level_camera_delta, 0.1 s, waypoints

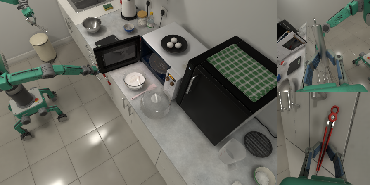R -380 1471 1215, 58 63 51, 61 -76 24, 14. L -889 992 1336, 46 39 -80, -88 33 -34, 18. Base. Camera 1531, 0 84 54, 100 0 0

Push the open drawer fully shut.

R488495494500500500486 L489450488475475500482 B500500500
